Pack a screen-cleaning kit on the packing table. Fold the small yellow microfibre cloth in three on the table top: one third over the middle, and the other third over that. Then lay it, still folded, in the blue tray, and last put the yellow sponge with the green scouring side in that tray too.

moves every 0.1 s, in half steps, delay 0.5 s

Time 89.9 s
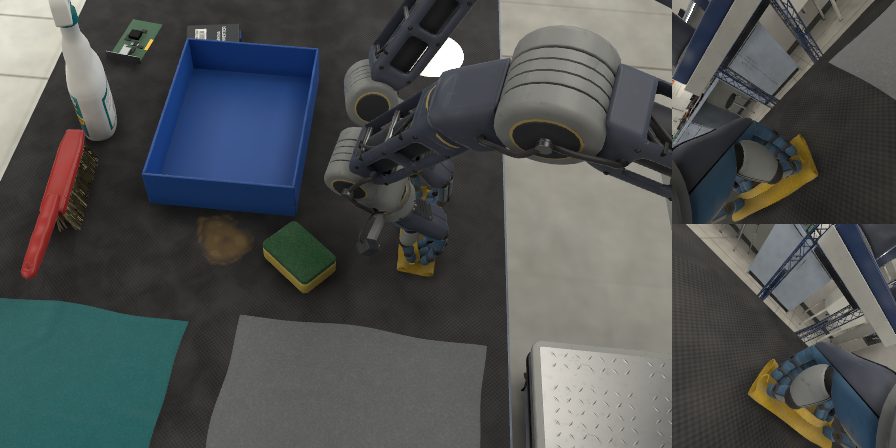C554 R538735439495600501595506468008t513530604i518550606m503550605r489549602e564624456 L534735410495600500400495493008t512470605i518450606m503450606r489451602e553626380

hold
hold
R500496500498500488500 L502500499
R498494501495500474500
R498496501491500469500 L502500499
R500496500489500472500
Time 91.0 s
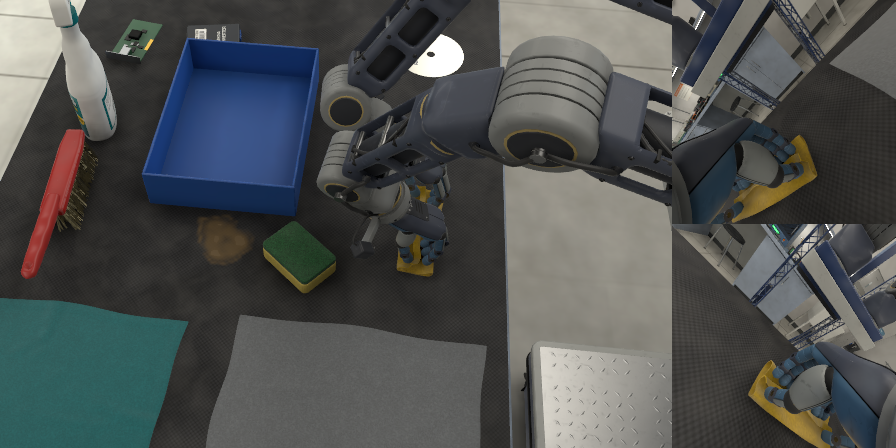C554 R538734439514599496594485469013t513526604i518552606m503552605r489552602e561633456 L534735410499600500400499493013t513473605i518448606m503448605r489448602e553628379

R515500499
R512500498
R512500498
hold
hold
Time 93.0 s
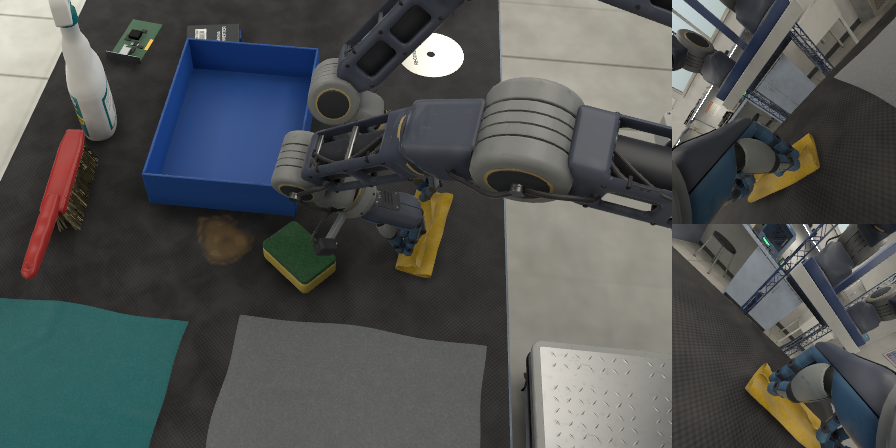C554 R537730439520598494593479469000t512535605i517543606m503542605r489542603e561635456 L528730411521598501402521497000t512465606i518457606m503459606r489461602e550643381

Rt502516494i499491496m501496498 L502504499t501496499
Lt501487497i499509497m501504499r500504500
Lt502482495i499512495m501505498
hold
Lt502484494
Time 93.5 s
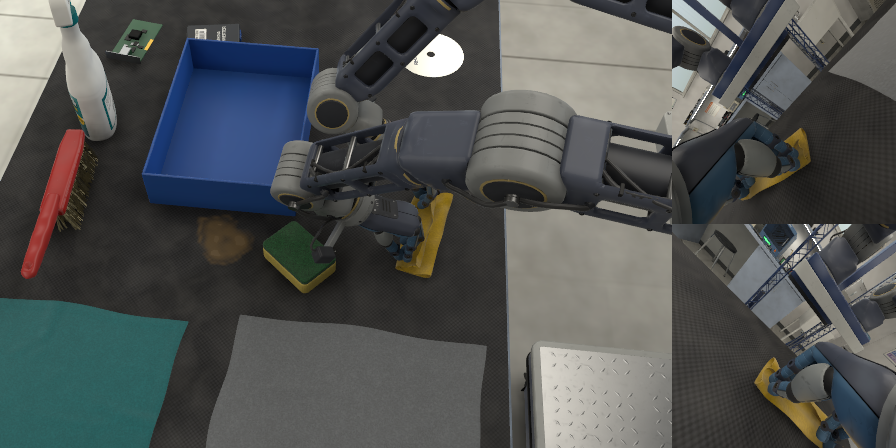C554 R538734439520598494593479469000t512535605i518541605m503541605r489541603e561638456 L528734411521598501402521497000t512465605i518457606m503458605r489458602e550646381

Lm500505498
Li495507497
hold
hold
Li498509496
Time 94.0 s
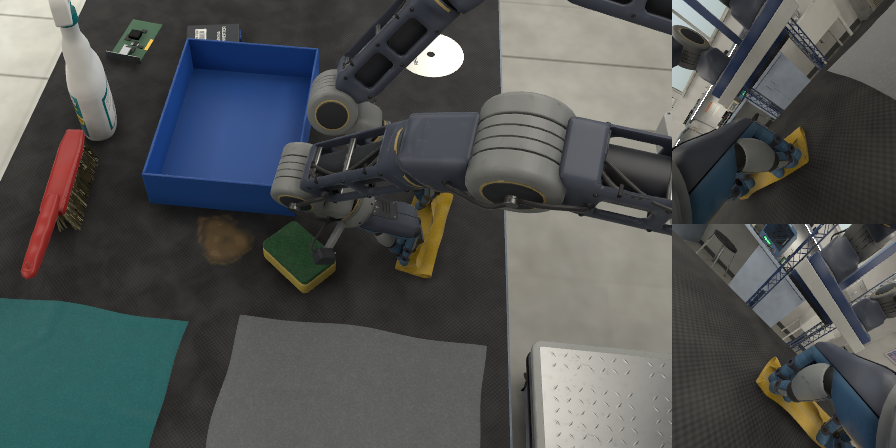C554 R538735439520598494593479469000t512537604i519541605m504541605r489538603e560638456 L528735411521598501402521497000t512460604i521462604m504459606r489462602e550646381

hold
hold
hold
hold
hold
hold
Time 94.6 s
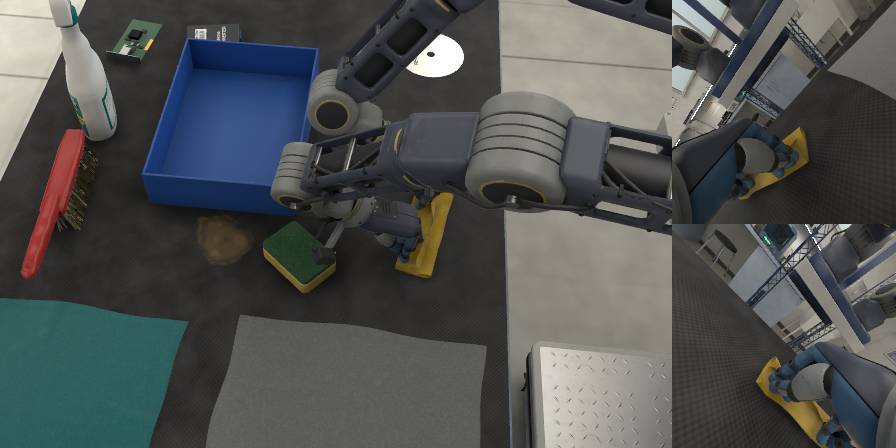C554 R538735439520598494593479469000t512537604i519541605m504541605r489538603e560638456 L528735411521598501402521497000t510459604i517460605m503458606r489462602e550646381

hold
hold
hold
hold
hold
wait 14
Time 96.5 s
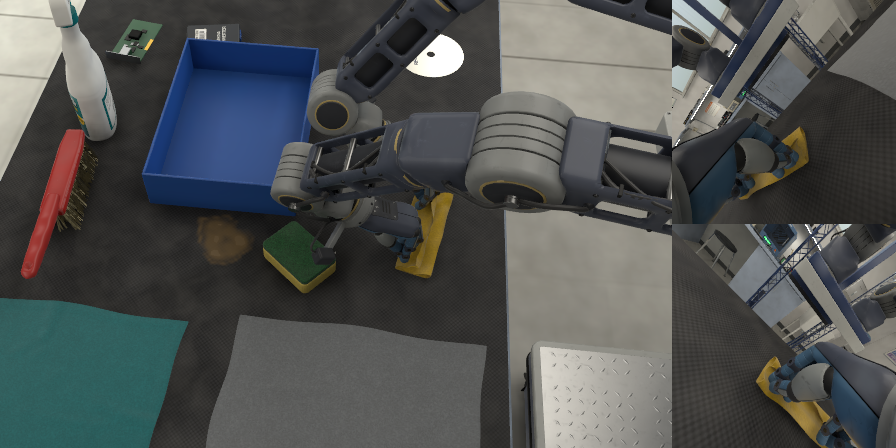C554 R538735439520598494593479469000t512537604i519541605m504541605r489538603e560638456 L528735411521598501402521497000t510459604i517460605m503458606r489462602e550646381

hold
hold
hold
hold
hold
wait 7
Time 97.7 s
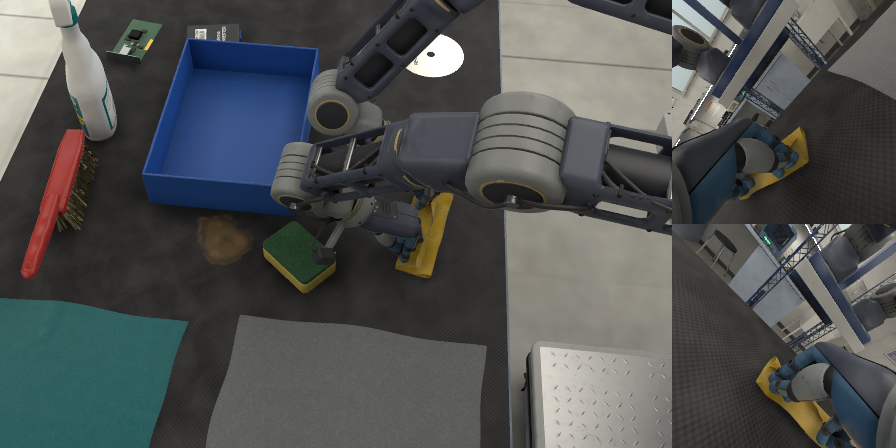C554 R538735439520598494593479469000t512537604i519541605m504541605r489538603e560638456 L528735411521598501402521497000t510459604i517460605m503458606r489462602e550646381

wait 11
R502500499 L502500499
R502502499t502513495i498492497m500497499 Lr500499500
R504502499499500503500t502505497i499498499m500502500r500506500 L506500500t503496499i500502499m500500499r499494501
R506500498t501492500i500509501m500509500r499514501 L508498499t503511501i501489502m500490501r499488501
R508496499t501482500i500513500m500518500r499522501 L508498499t503522501i501481501m500484499r500481501
R510496498t501482501i501517501m500515501r500514500 L506498500t503520501m500487500r500482500
R507498497501500502500t500483500i500515499m500511500r501507499 L508498499499500503500t501516500i500488499m501489499r501489499
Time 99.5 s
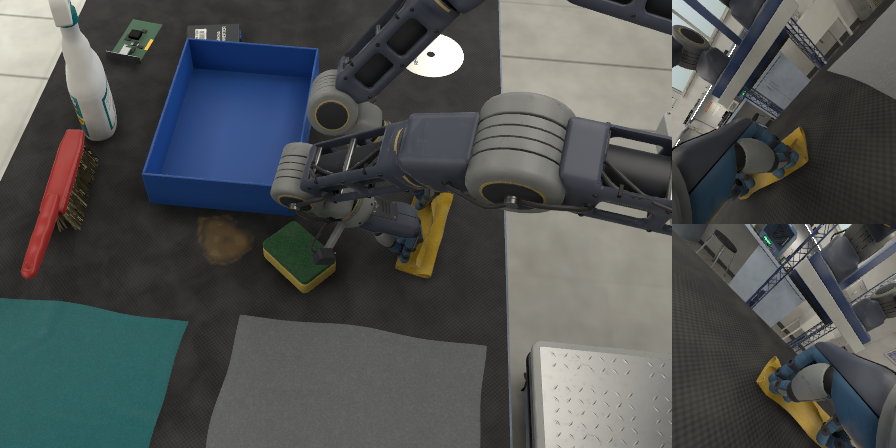C554 R538735439520598494593479469000t512537604i519541605m504541605r489538603e560638456 L528735411521598501402521497000t510459604i517460605m503458606r489462602e550646381

R507500497501500504500t500487500i500508499r501504499 L508498499500500504500t500511500r501495499
R509500496502500506500t500489500 L508498499500500506500t500509500
R509500496503500507500t500491500 L508498499499500509500t500508500m500499500
R507500497503500507500 L508498499499500509500
R508500499501500508500 L509498501501500508500
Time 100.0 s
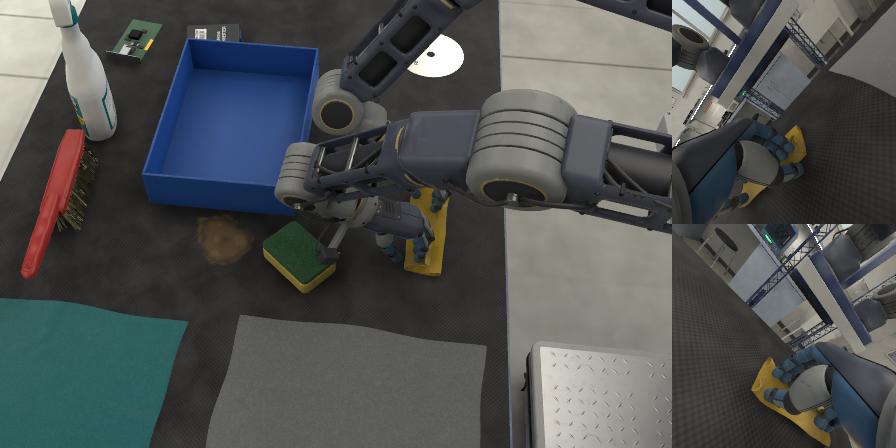C554 R539735439519598493593480469020t513523604i518555606m504557605r489557603e561637456 L530735411521598501402521497019t513475605i518443606m503444606r489442603e550645381

R508500499501500508500t500503500i500498499r500494500 L509498501500500506500t500499500
R509500496t501511500i499495499m500498500 L509498501500500504500t500497500
R509500496501500504500t501516498i499493498m500497499 L508498499500500504500
R507498497i500495499 L508498499500500504500t500498500e504486505
Rt500507499i500496500m500497500r500498500 Le502494506
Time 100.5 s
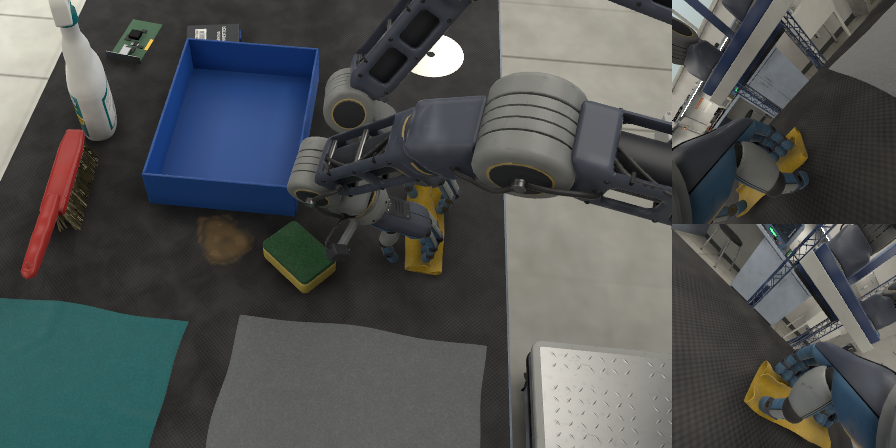C554 R540735438512599496594487469035t513513604i518560605m504560605r489561602e562632457 L532735411513599500401513497034t512486604i518440605m503439605r490439602e550638380

Rt500500501i500499501r500498500 L504498500t500499500
Rt500497502i500500501r500497500
R502498499m500498500r500497500
Rr500497500
Ri500499500r500497500
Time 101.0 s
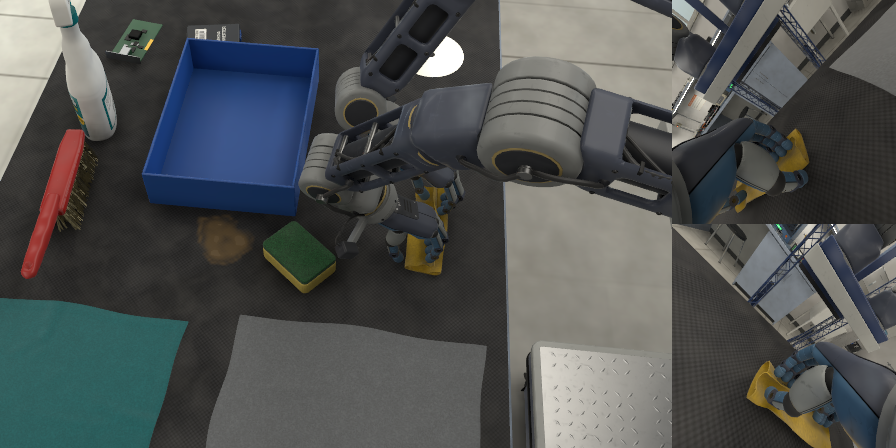C554 R542735438509600496594491469016t513527602i517553604m504558604r489555602e563629457 L533735411509600500400509497031t513483604i518440605m503439605r490439602e551635381

Rt499499500
Rt499498500 L503500501
hold
Rr500499500
hold
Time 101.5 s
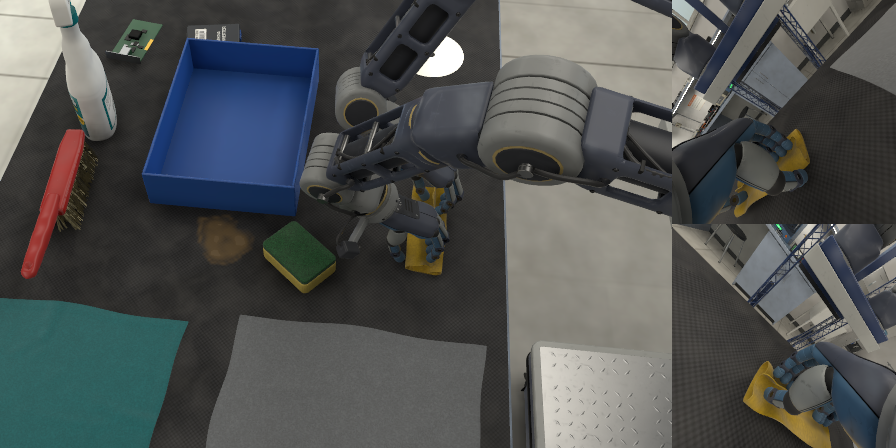C554 R542735438509600496594490469016t513525604i517553605m504555605r489550602e563629457 L533735411509600500400509497030t513482604i518440605m503439605r490439602e551635381

hold
R502490499
R504482500
R511482502500500494500i500501501
R518486504498500488500t500494501i500509501m500506501r500512500e499500496
R522494502
R522502500i500506500
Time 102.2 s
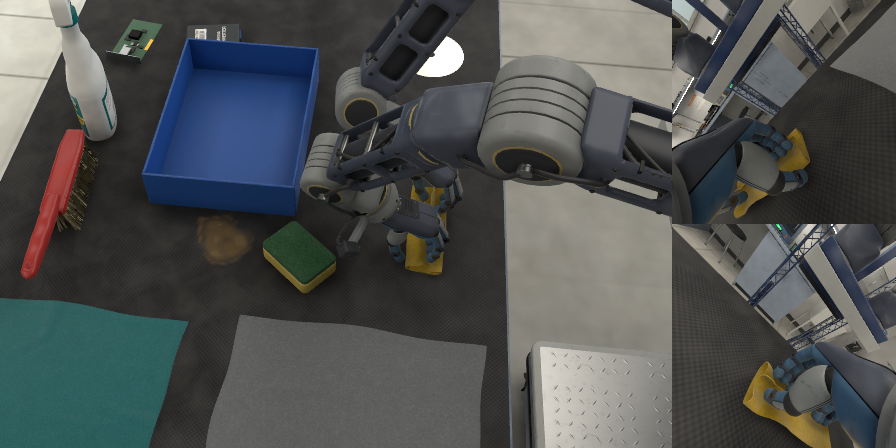C554 R542735438509600496594490469017t513524604i517552605m504555605r489548602e563629457 L533735411510600500400510497030t513482604i518440605m503439605r490439602e551635381

R519506499r500505500
R515508499r500502500
R512508498
R508504499 L502494499
R504490500 L501476497
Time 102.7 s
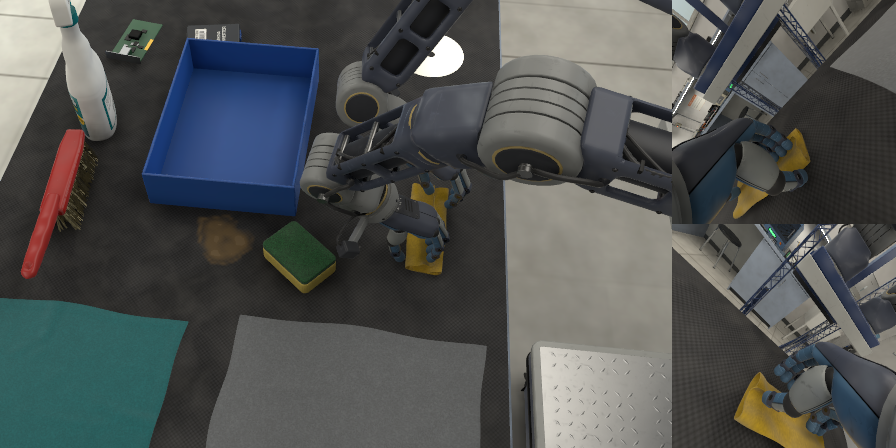C554 R546732438514599495594485469028t512519605i517560606m504560605r489558602e564627458 L533735411510600500400510497030t513482604i518440605m503439605r490439602e551635381

R502476499500498500500 L500454489500498500500
R500468496 L498442467501490502500
R499470492501498502500 L497440441501480504500
R496476484503494507500 L495440423500470504500
R493482475504488511500 L494442415500462504500e517434432
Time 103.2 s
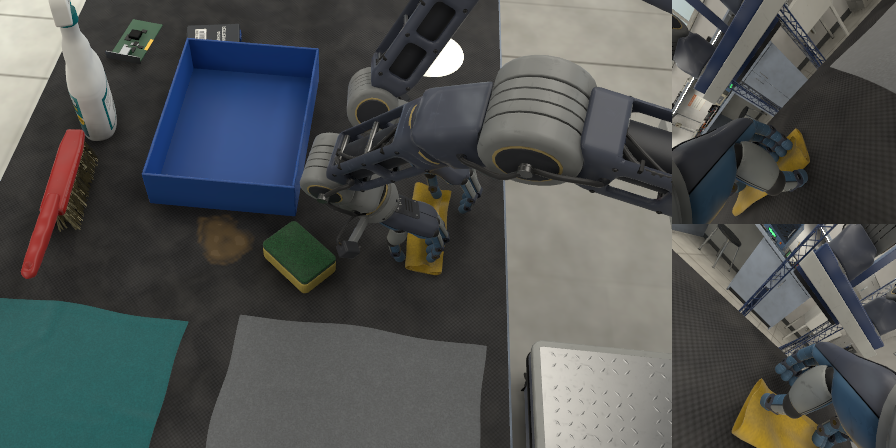C554 R548734438514599495594485469030t512518605i517560606m504560605r489561602e564627458 L533735411510600500400510497030t513482604i518440605m503439605r490439602e551635381

R491490471503486514500 L493444413500458504500
R491496471503486514500 L491442414498456505500
R489498472503488514500 L492442416498456505500
R489498470503488514500 L493446419498458505500
R491498471501486515500 L494454432498462505500
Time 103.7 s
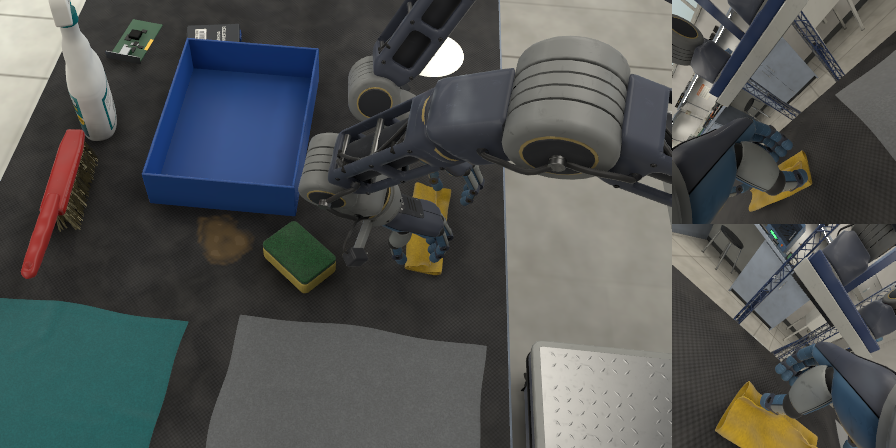C554 R548727436512599497595488471030t512518605i517560606m504560605r489561602e565621456 L532721400507600501402507483030t513482604i518440605m503439605r490439602e554620370

R492498473501488515500 L495462446497468503500
R496498484501492508500 L497478469499482503500
hold
hold
L503498501
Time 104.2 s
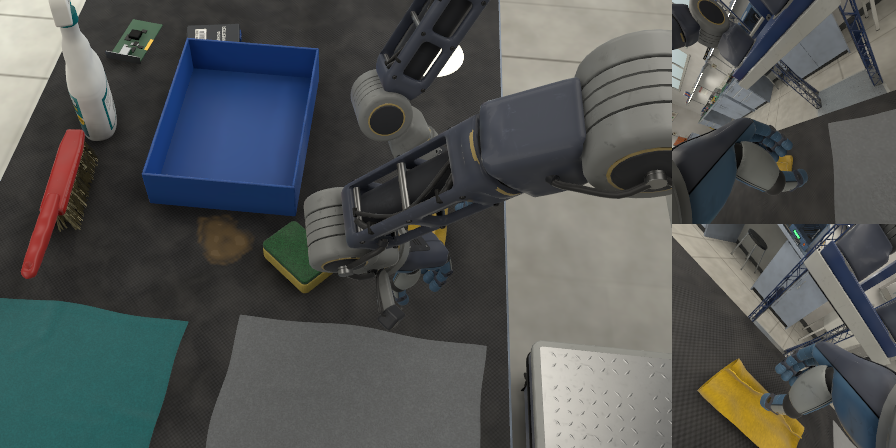C554 R544726429499600501599501483030t512518605i517561606m504560605r489561602e565616450 L529706377501600501416502445030t513482604i518440605m503439605r490439602e561603352

R502502499
R501518497
R501536497500502500500
R501538497 L502498499
R503530497
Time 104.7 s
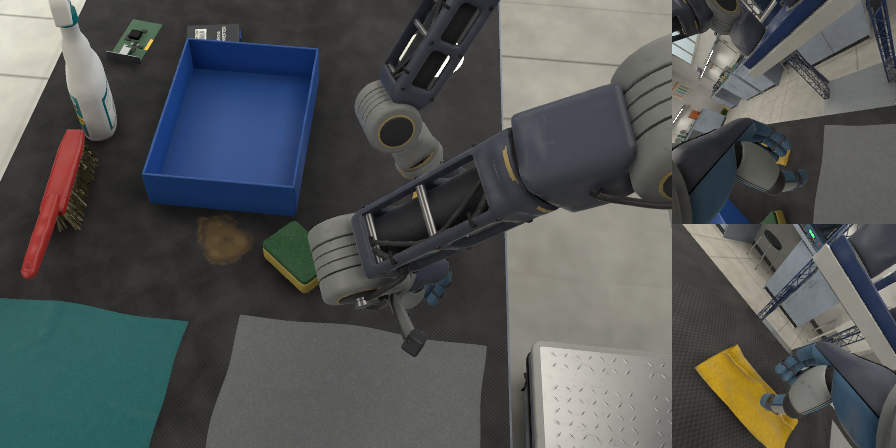C554 R543726425493600501599507490030t512518605i517561606m504560605r489561602e565615447 L528701369499600501426500433030t513482604i518440605m503439605r490439602e565599347

R502516499
hold
hold
hold
R502500499
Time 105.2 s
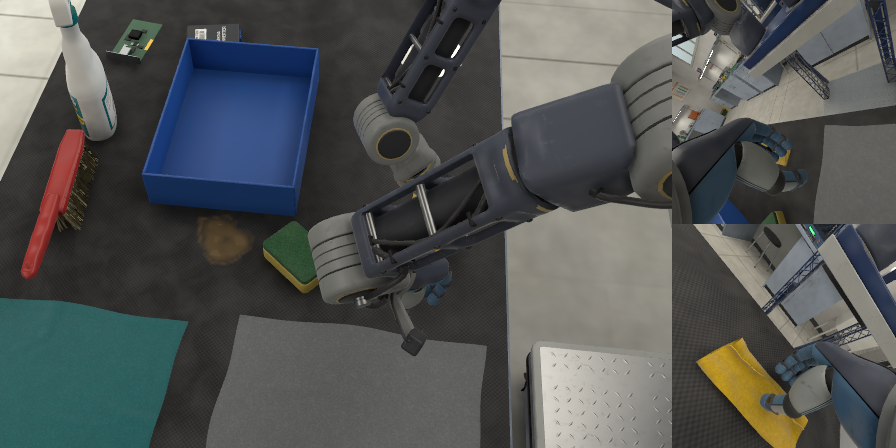C554 R542733425493600501599507489030t512518605i517561606m504560605r489561602e563620446 L528701369499600500425500433030t513482604i518440605m503439605r490439602e565599347

hold
R502502499
hold
hold
R503502501
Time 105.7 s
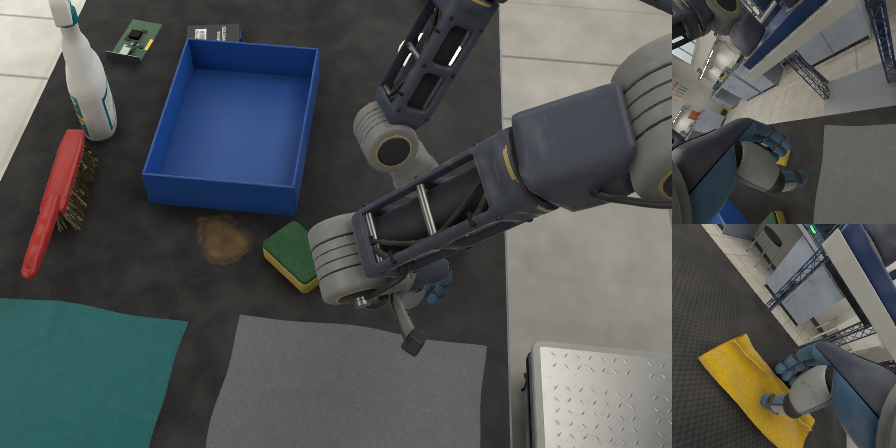C554 R542735424493600501599507489030t512518605i517561606m504560605r489561602e562621446 L528701369499600500425500433030t513482604i518440605m503439605r490439602e565599347

R500502500t500506500i500494500m500495500r500494500
R500502500499500503500
R498502501500500504500t500506500m500494500r500494500
R498504501500500506500t500505500i500493500m500494500r500494500
R498504501t500505500i500493500m500494500r500494500
R498502501500500506500t500505500i500493500m500494500r500494500
R496504501501500508500t500506500i500491499m500494500r500494500
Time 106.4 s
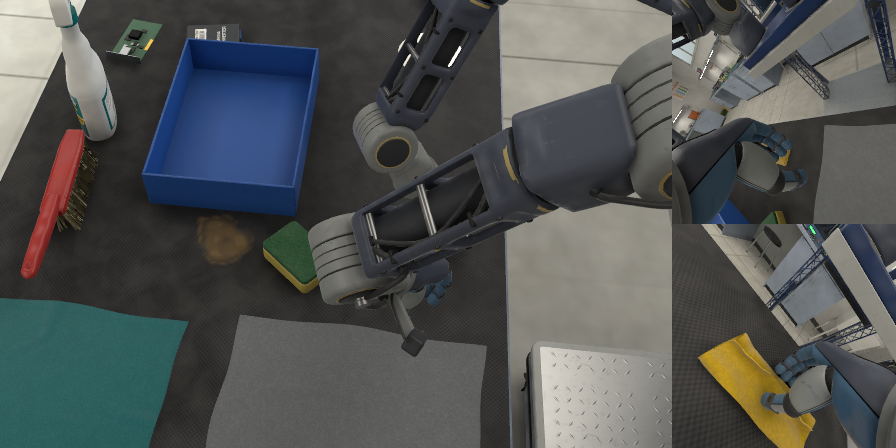C554 R542735424493600501599507489024t513521605i518558606m504557606r489557603e562622446 L528701369499600500425500433030t513482604i518440605m503439605r490439602e565599347

R498504501501500508500t500506499i500492499m500494499r500494500
R500502500502500510500t500506499i500493499m500494499r500494499
R500502500500500511500t500506500i500494500m500494500r500494499
R500502500500500511500i500495499m500495500r500494500
R498502501502500510500t500507500i500494499m500494500
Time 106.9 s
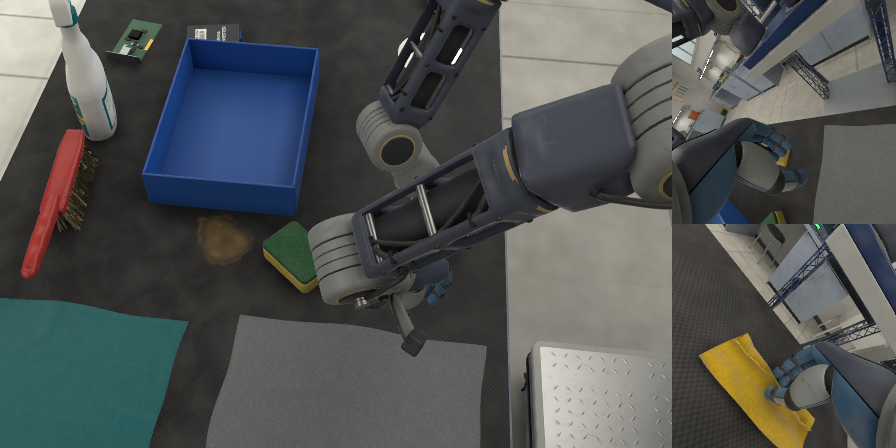C554 R542735424489599501599511489010t513528605i518551606m504549606r489549603e562621446 L528701369499600500425500433030t513482604i518440605m503439605r490439602e565599347

R498504501501500508500t500507498i500496499m500497499
Rt501515495i499492498m500496498
Rt502524492i498487495m501492496
Rt502526491i498486494
hold
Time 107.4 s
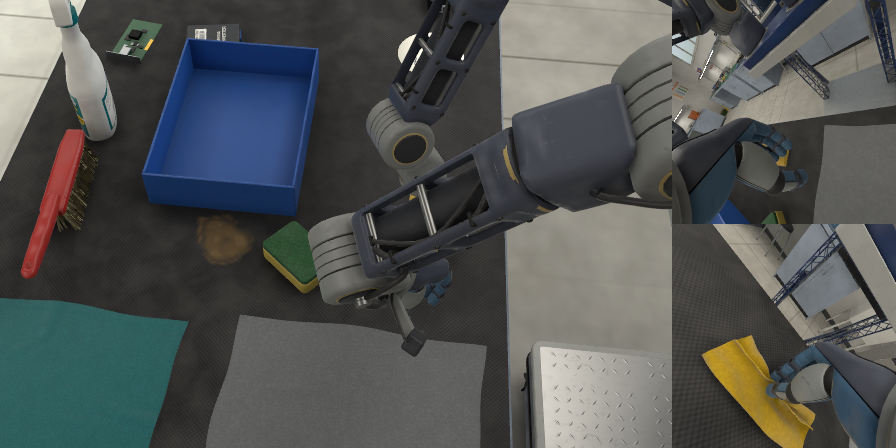C554 R541735424481598502597520489000t513531606i518544606m503542606r489540602e563618446 L528701369499600500425500433030t513482604i518440605m503439605r490439602e565599347

hold
Rt501526490
hold
R501494502
R501486502
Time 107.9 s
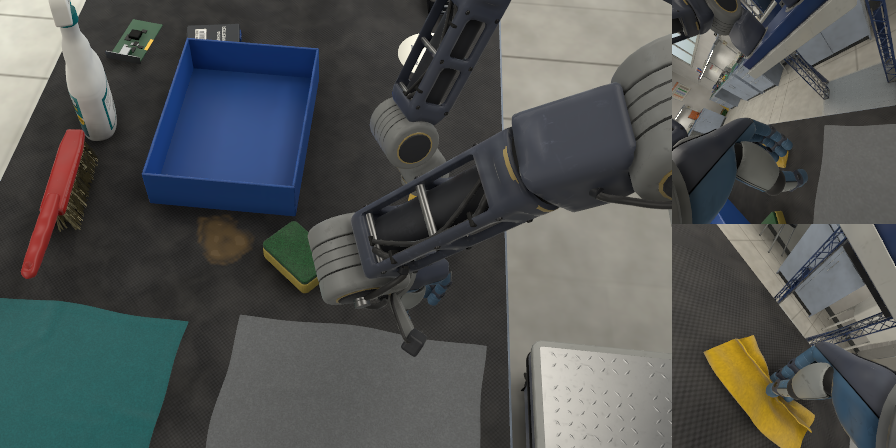C554 R541735424478598502597522489000t513532606i518543606m505542607r489538602e564616445 L528701369499600501425500433030t513482604i518440605m503439605r490439602e565599347

R498478501499500498500
R498470501
R498464501
R498464501502500499500
R496466501
R496466500499498498500
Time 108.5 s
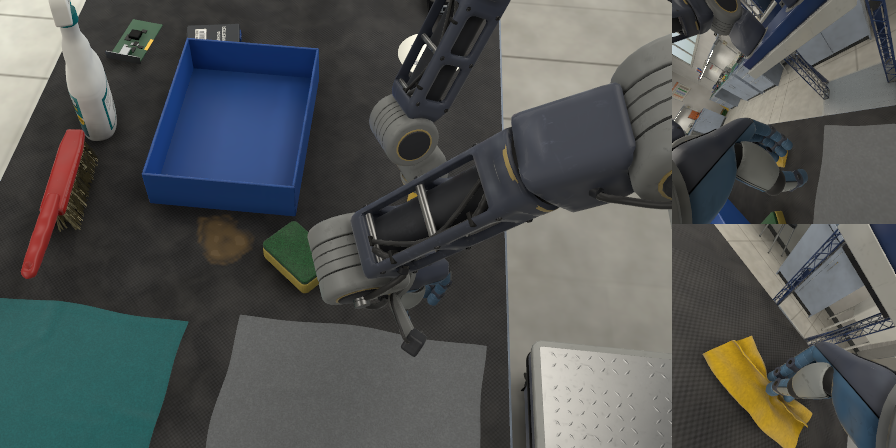C554 R540734425478598502597522489000t513533606i521541605m505542607r489538602e564616446 L528701369499600500425500433030t513482604i518440605m503439605r490439602e565599347

R497472499
R500486500500500500500
hold
hold
hold
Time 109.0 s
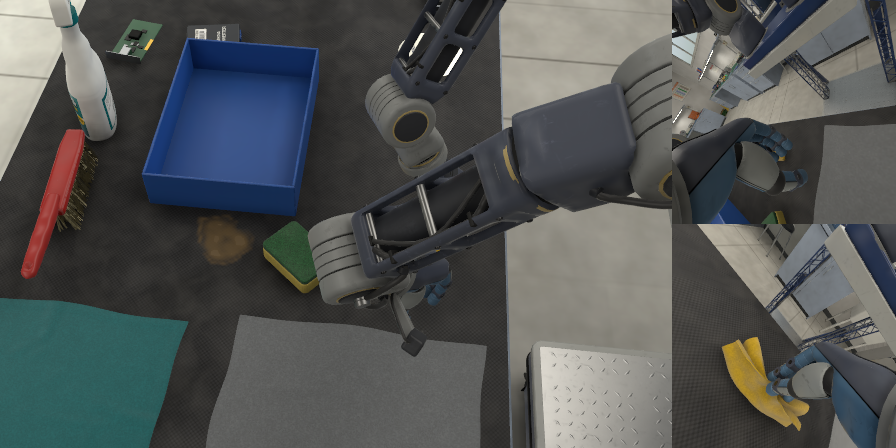C554 R539724425480598502597520489000t513533606i521541605m505542607r489538602e568609446 L528701369499600500425500433030t513482604i518440605m503439605r490439602e565599347

hold
hold
R503500501
hold
hold
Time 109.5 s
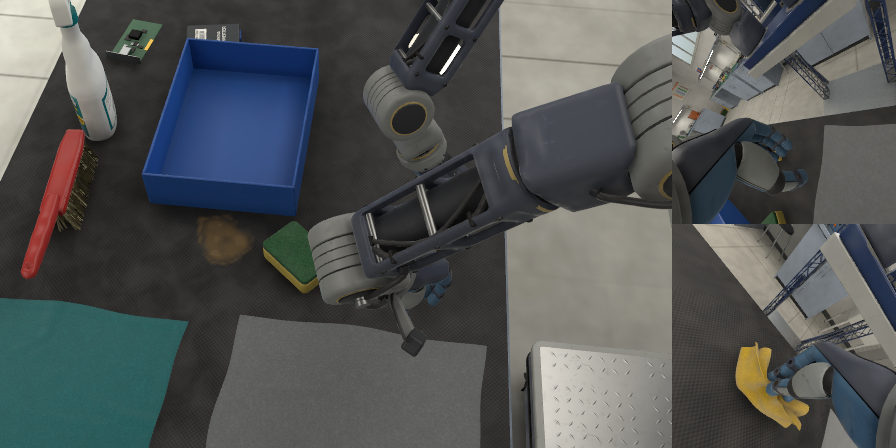C554 R539722425480598502597520489000t513533606i521541605m505542607r489538602e568608446 L528701369499600500425500433030t513482604i518440605m503439605r490439602e565599347

hold
hold
hold
R498484505500506500500
R492470512500516500500
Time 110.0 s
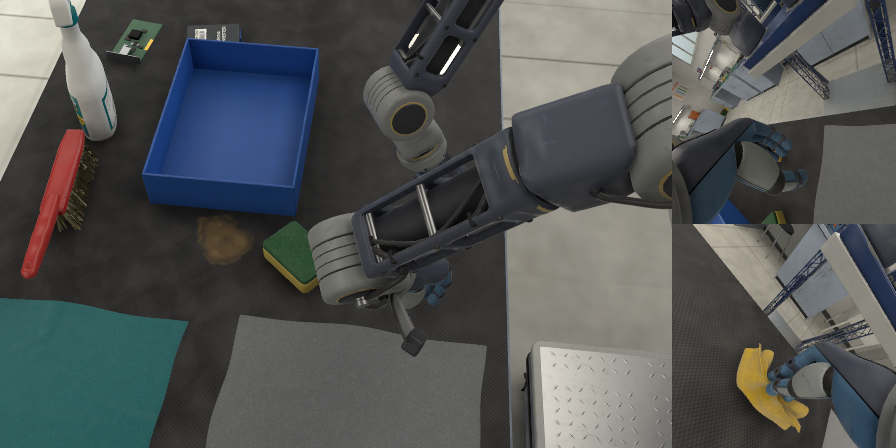C554 R539722425480598502597520489000t513533606i521541605m505542607r489538602e568608446 L528701369499600500425500433030t513482604i518440605m503439605r490439602e565599347

R487462516500538500500
R485458516499560498500
R482450520499570498500
R480446520499570498500
R476446526500570500500
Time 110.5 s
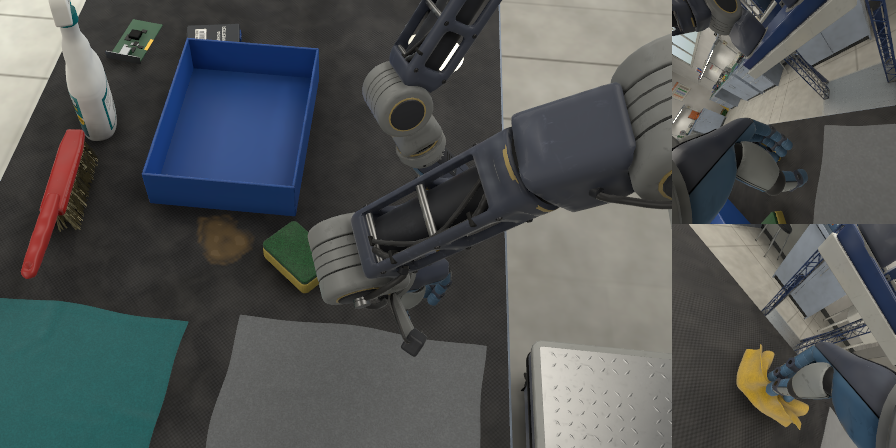C554 R538720426480598503597520486000t513533606i521541605m505542607r489538602e569608447 L528701369499600500425500433030t513482604i518440605m503439605r490439602e565599347

R471450530498570501500
R466456534497570499500
R461464538497570499500
R456472542498570501500e511494511
R455478545498570501500i495488495m499491495
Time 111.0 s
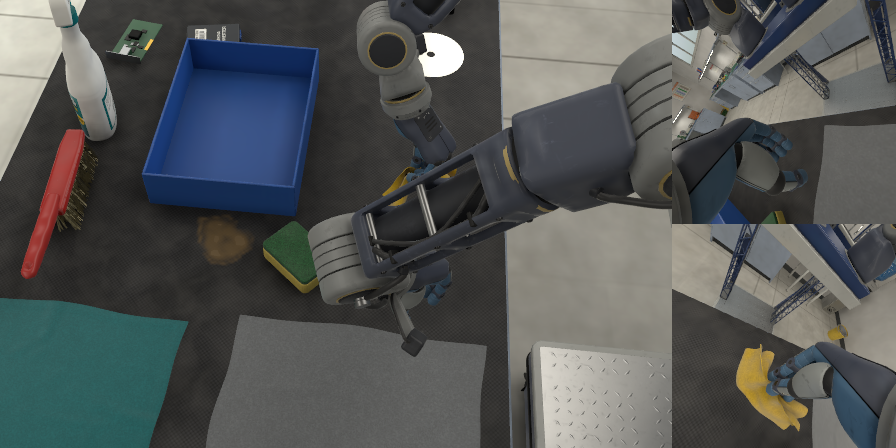C554 R533708431486598513574519435000t513533606i521541605m505542607r489538602e575602453 L528701369499600501425500433030t513482604i518440605m503439605r490439602e565599347

R453488545500570500500
R452496548500570500500i495489495
R449498547498570501500
R450498549499570503500
R452498548499570503500i496489495
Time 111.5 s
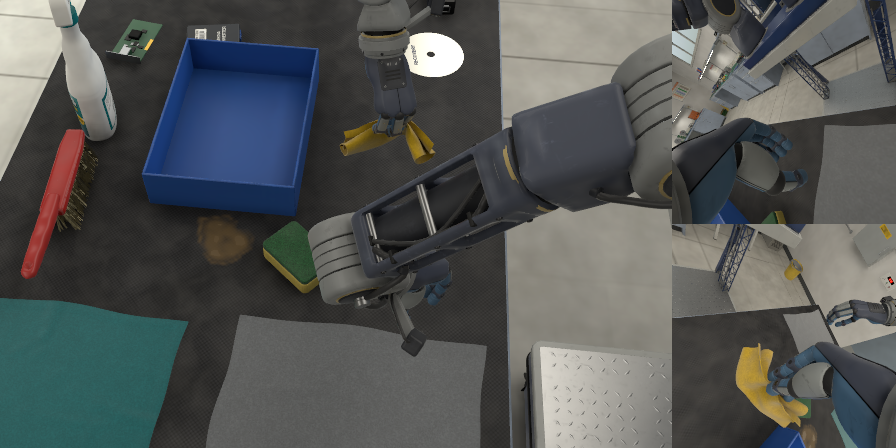C554 R522698442497598517517518403000t513533606i521541605m505542607r489538602e580598458 L528701369499600500425500433030t513482604i518440605m503439605r490439602e565599347

R452498548499570503500
R451498546499570503500
R451498546501570502500
R452498548501570502500i498488495
R452498548499570503500
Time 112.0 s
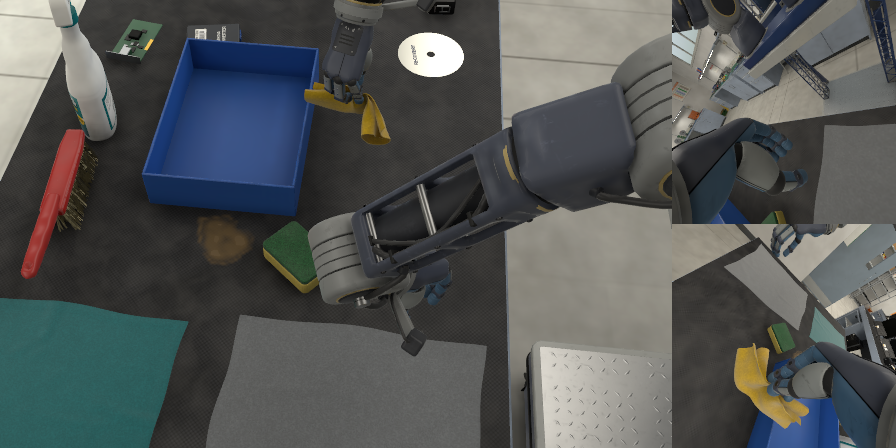C554 R509697455508599514453517413000t512533606i520541605m504541606r489538602e580600460 L528701369499600500425500433030t513482604i518440605m503439605r490439602e565599347

R454502547499572503500
R455508545501568502500
R456516542501554502500
R461526538501538502500
R475542529503522501500
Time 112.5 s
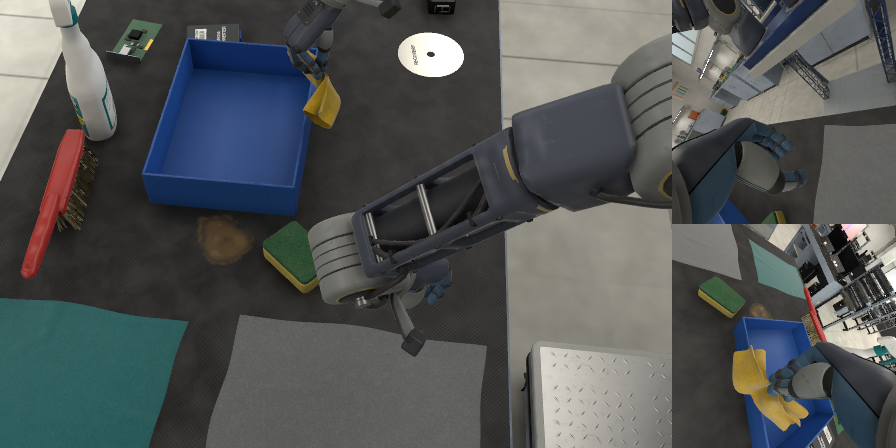C554 R495697468514599506409515461000t511533606i518541605m503541607r489538602e576602457 L528701369499600500425500433030t513482604i518440605m503439605r490439602e565599347

R487552516
R495556508
R500552504
R503548501
R502540499
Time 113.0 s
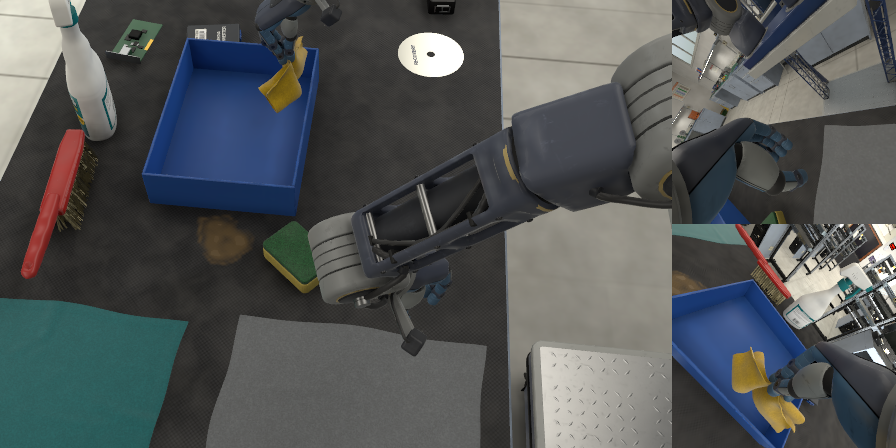C554 R483702480514599498401514510000t512533606i518541605m503541607r489538602e568612450 L528701369499600500425500433030t513482604i518440605m503439605r490439602e565599347

R499536498
R496534500
R492530501
R490528502
R485528501
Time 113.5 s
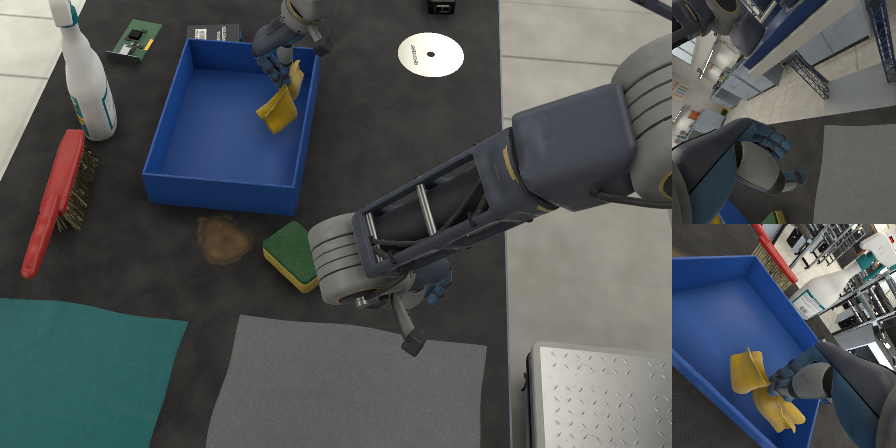C554 R481718481514599499402514511000t512533606i518541605m503541607r489538602e563624453 L528701369499600500425500433030t513482604i518440605m503439605r490439602e565599347

R481526501
R479522501
R477520502
R477520502
R482518503
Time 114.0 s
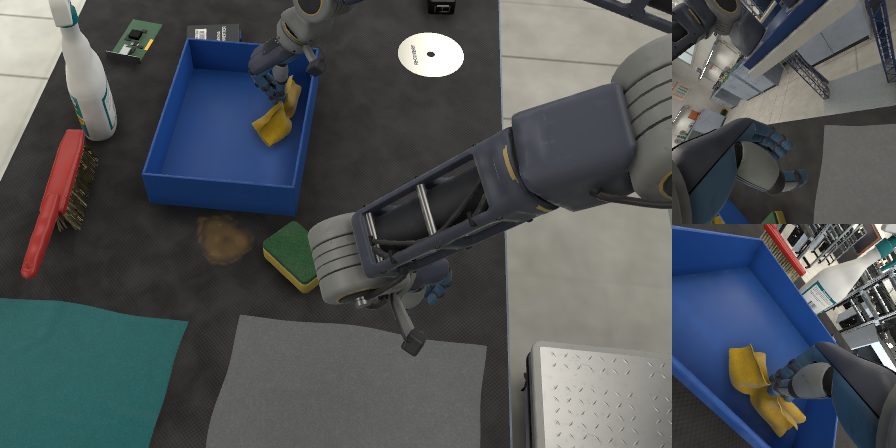C554 R479726482514599499402514511000t512533606i518541605m503541607r489538602e561631454 L528701369499600500425500433030t513482604i518440605m503439605r490439602e565599347

R490510502
hold
hold
hold
hold
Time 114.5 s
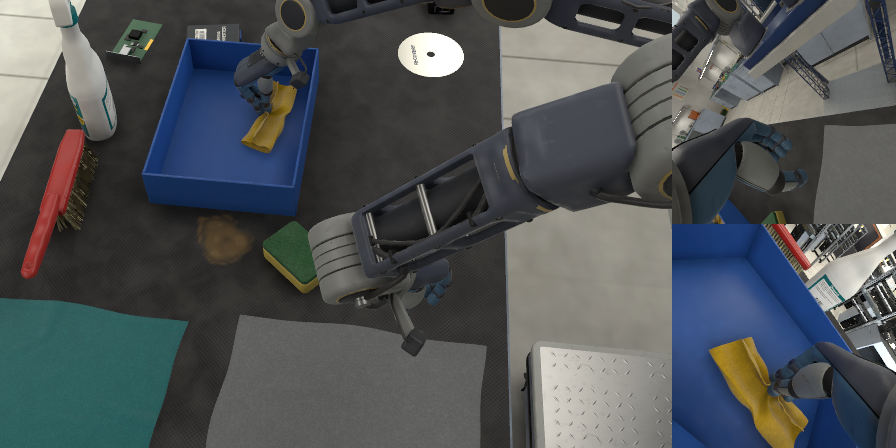C554 R473733482514599499402514511000t512533606i518541605m503541607r489538602e559645453 L528701369499600500425500433030t513482604i518440605m503439605r490439602e565599347

R500498500500500504500t503522492i499490495m500493496r500501500
R498498501499500509500t502509496i500500499m500501498r500507500
R498498501499500509500t501496498i500509500m500512500r500513500
R497498499501500508500t501491499i499512500m500515501r500513500
R498496501502500510500t501489499i499512499m501512499r501507499
R498492501502500510500i500507500m501504499r500506500
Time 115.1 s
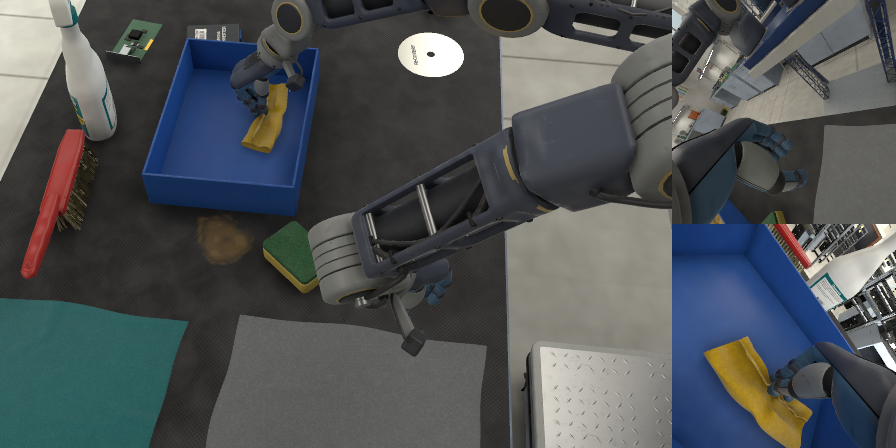C554 R472734483514599499402514511000t512533606i518541605m503541607r489538602e559649454 L528701369499600500425500433030t513482604i518440605m503439605r490439602e565599347

R501484502502500510500t500497500i500502500r500504500
R502478499500500511500m500499500
R504476499499500509500
R506480500501500508500
R504486499
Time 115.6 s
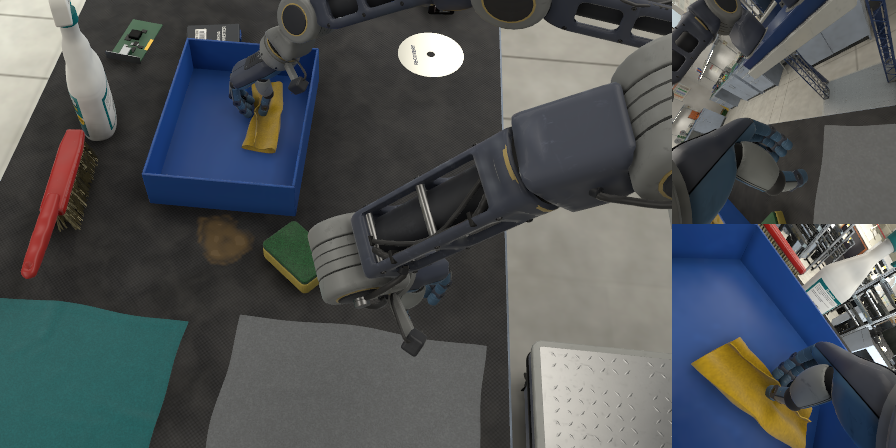C554 R470734483506600499401506511014t512527605i518553605m503555606r489551602e559646455 L528701369499600500425500433030t513482604i518440605m503439605r490439602e565599347

hold
hold
hold
R502474499
R504446499t500494500i500506500m500506500r500506500e501462487
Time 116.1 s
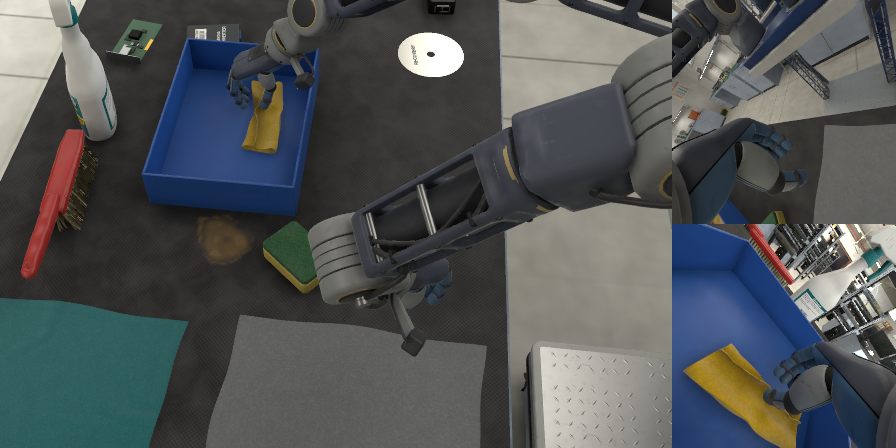C554 R470729483497600500401497511019t513524605i518555605m503555605r489555602e562638459 L528701369499600500425500433030t513482604i518440605m503439605r490439602e565599347

R504422494t500482500i500518500m500516500r500518500e505442479
R507414480500498500500t500472500i500528500m500523501r500527500
R516424451500486500500t500475499i500523500m500525500r500524500
R525448424499474498500m500517499r500515499
R529472408499468498500i500506499m500509499
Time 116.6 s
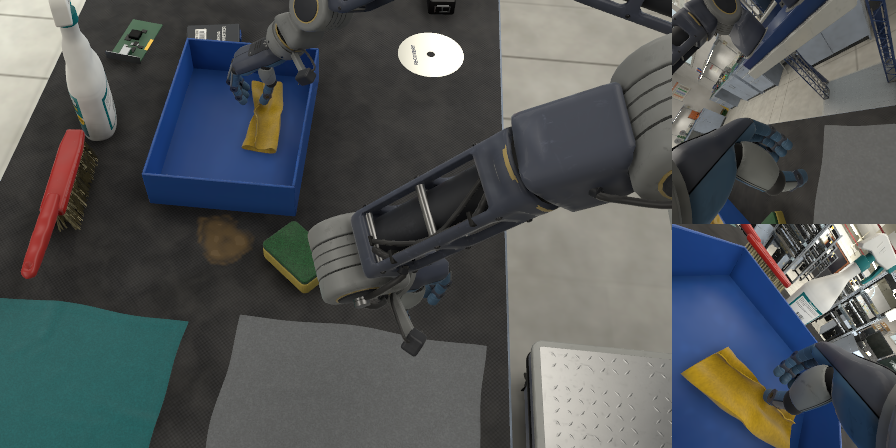C554 R470725483496600500401496511019t513524605i518555605m503555605r489555602e562637459 L528701369499600500425500433030t513482604i518440605m503439605r490439602e565599347

R530488399499468498500
R530496397499468498500t500499500
R532498396502468499500
R532498398502468499500
R532498398499466498500
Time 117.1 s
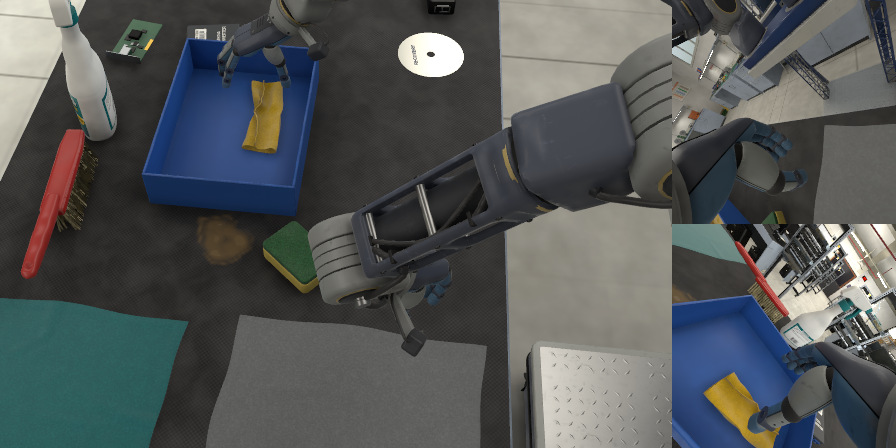C554 R474707467497600499400497495080t512493604i518585605m503585605r489586602e567616455 L528701369499600500425500433030t513482604i518440605m503439605r490439602e565599347

R530498399499468498500
R530498397499468498500
R532500396499468498500
R531508401500468500500
R526530415500468500500
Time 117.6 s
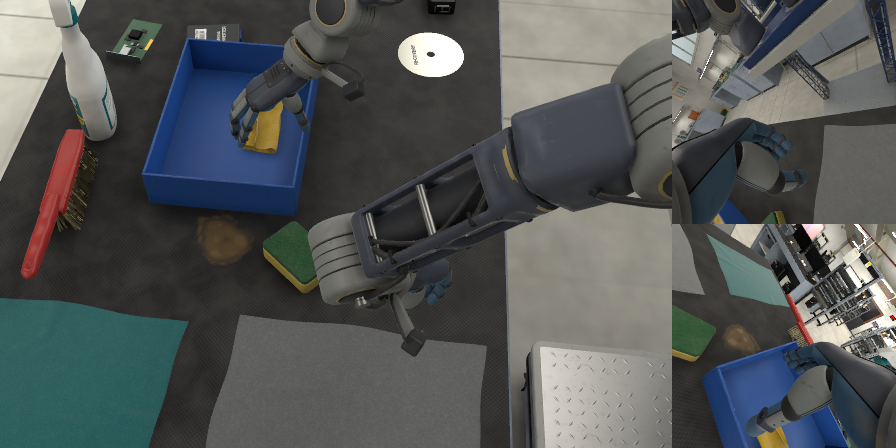C554 R481707442498600500405498468081t512492604i518587605m503586605r489587602e569610453 L528701369499600500425500433030t513482604i518440605m503439605r490439602e565599347

R520552435501470497500
R512560463502482499500
R506554487500494500500
R502532499
hold
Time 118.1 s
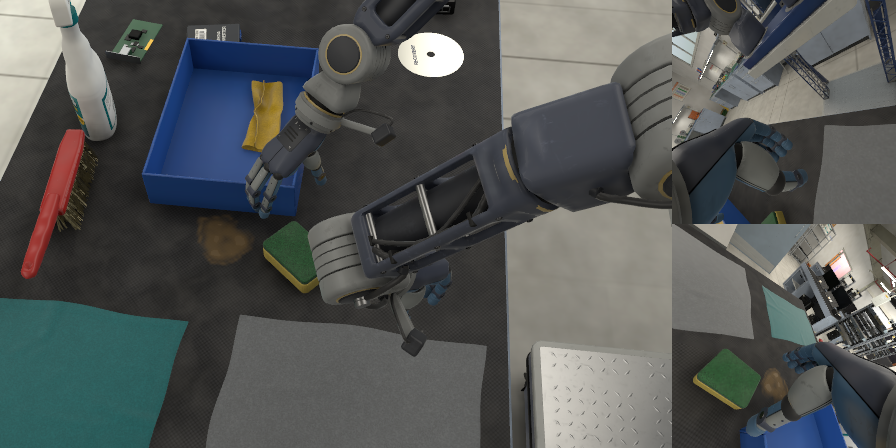C554 R489709415499600500420499441081t512492604i518587605m503586605r489587602e569608448 L528701369499600500425500433030t513482604i518440605m503439605r490439602e565599347

hold
hold
hold
R505516502492500507500
R506532504487500516500
